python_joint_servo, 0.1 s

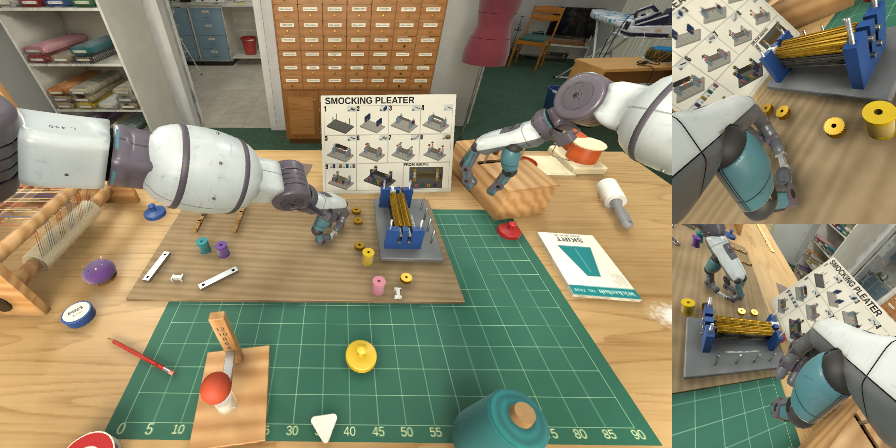R joints 115 58 -98 82 112 -53 -35, 815 -359 165, 0 -1 -100, 64 77 0, 28, tips 22 34 154, 33 82 154, 9 82 154. L joints 117 29 -121 91 64 -30 47, 799 13 8, 1 0 -100, -82 58 -1, 10, tips 24 -36 133, 26 -79 134, 9 -54 89. Torso joints 490. Base. Head 0 41. Camera 193 0 584, 75 0 -66, 0 -100 0
right.servo_j([2.004, 1.016, -1.717, 1.425, 1.956, -0.917, -0.603])
right.gripper.move(0.028)
right.move_thumb(0.022, 0.034, 0.154)
right.move_index(0.033, 0.082, 0.154)
right.move_middle(0.009, 0.082, 0.154)
left.servo_j([2.039, 0.504, -2.114, 1.591, 1.122, -0.526, 0.814])
left.gripper.move(0.010)
left.move_thumb(0.024, -0.036, 0.133)
left.move_index(0.026, -0.079, 0.134)
left.move_middle(0.009, -0.054, 0.089)
torso.move(0.490)
base.move(0.000, 0.000, 0.000)
head.move(0.000, 0.722)

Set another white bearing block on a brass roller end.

right.move_index(0.033, 0.083, 0.154)
right.move_middle(0.009, 0.083, 0.154)
left.servo_j([2.040, 0.505, -2.115, 1.591, 1.124, -0.526, 0.811])
left.gripper.move(0.006)
left.move_thumb(0.024, -0.039, 0.132)
left.move_index(0.026, -0.076, 0.134)
left.move_middle(0.009, -0.054, 0.086)
head.move(0.000, 0.724)
